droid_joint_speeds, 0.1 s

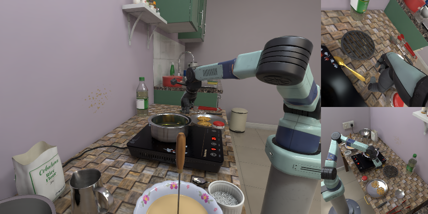R joints 125 -65 92 107 61 56 20, 516 -58 100, -2 19 -98, 39 -90 -19, 18, tips 16 23 107, 17 69 108, 6 43 74, -10 40 66, -22 39 60. Camera 380 789 380, 30 -91 -27, -95 -31 0

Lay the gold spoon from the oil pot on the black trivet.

[0.00, -0.08, 0.05, 0.01, 0.09, -0.03, 0.00, 0.83, 0.000, 0.033, -0.010, 0.003, -0.028, -0.010, 0.000, 0.000, -0.016, 0.001, 0.006, -0.009, 0.008, 0.000, -0.011]
